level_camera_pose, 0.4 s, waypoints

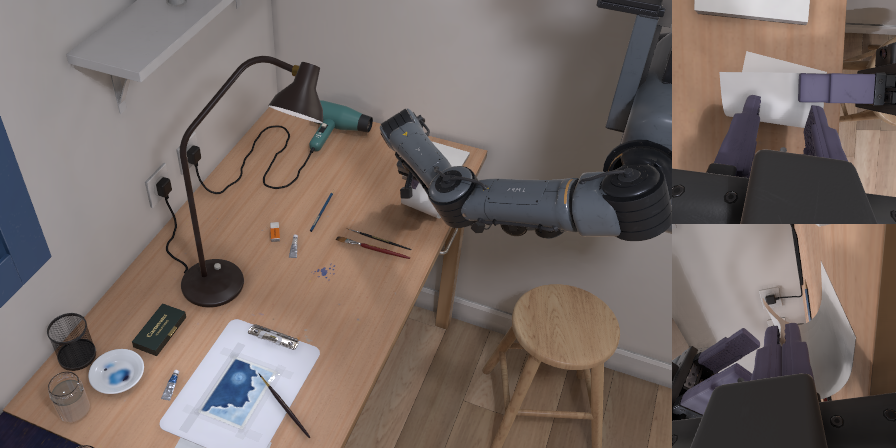R 253 1344 1533, -92 0 40, 0 100 0, 4. L 214 1294 1520, 23 90 36, 84 0 -54, 40. Base. Camera 2139, -1 68 73, 100 1 0
R563836633408500540500600500004 L554823630523590536584500446040 B500500500

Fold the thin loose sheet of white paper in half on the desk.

R567837635415500553500600500000 L554826630524590536583500444052
